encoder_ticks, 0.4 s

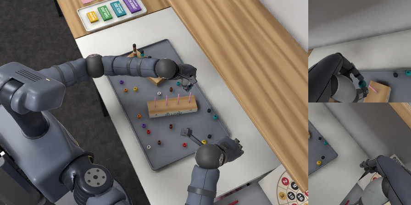R joints 71 92 -47 122 84 -78 31, 440 -400 253, 0 0 -100, 100 0 0, 96, tips 15 -12 123, 21 106 124, 4 106 125, -13 107 122, -28 104 102. L joints 71 -3 -60 75 28 -92 73, 628 -99 153, 3 -19 -98, -98 -18 0, 7, tips 15 -30 124, 16 -60 126, 6 -44 67, -10 -41 59, -21 -41 53. Torso joints 629. Camera -8 -575 1301, 35 38 -85, 73 -68 -1
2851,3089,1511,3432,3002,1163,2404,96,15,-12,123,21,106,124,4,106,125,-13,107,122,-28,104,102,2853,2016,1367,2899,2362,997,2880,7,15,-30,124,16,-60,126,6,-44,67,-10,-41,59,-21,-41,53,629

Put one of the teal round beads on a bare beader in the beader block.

2850,3090,1510,3433,3001,1164,2405,96,15,-12,123,21,106,124,4,106,125,-13,107,122,-28,104,102,2874,2018,1312,2877,2397,1034,2916,0,16,-36,123,17,-53,124,6,-44,66,-10,-41,59,-21,-41,53,630
